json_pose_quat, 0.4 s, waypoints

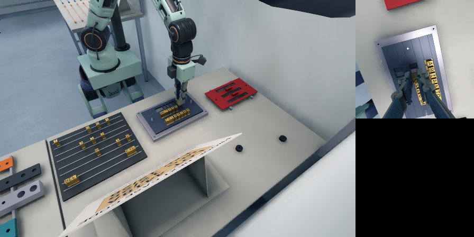R 446 184 81, 0 -1 -100, 100 0 0, 13. Base. Camera 920 -140 618, -54 36 -76, 54 84 1
{"arm": {"position": [0.446, 0.184, 0.081], "rotation": [0.004, 0.707, 0.707, -0.002], "gripper": 0.013}, "base": [0.000, 0.000, 0.000]}

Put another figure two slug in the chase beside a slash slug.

{"arm": {"position": [0.446, 0.184, 0.077], "rotation": [0.003, 0.707, 0.707, 0.001], "gripper": 0.011}}
